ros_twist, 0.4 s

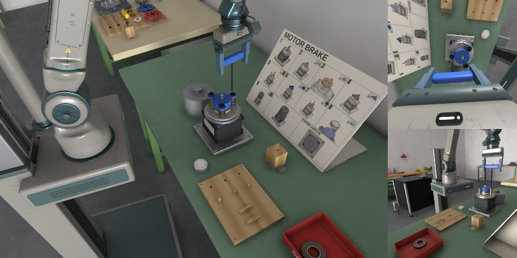R 537 16 275, -1 0 -100, -95 -32 0, 84. Base. Camera 247 -672 737, 15 70 -70, 95 -29 -8

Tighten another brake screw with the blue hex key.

twist: {linear: {x: -0.020, y: 0.008, z: 0.041}, angular: {x: 0.01, y: -0.01, z: 1.96}}
gripper: {position: 0.074}
cmd_vel: {linear: {x: 0.000, y: 0.000}, angular: {z: 0.000}}
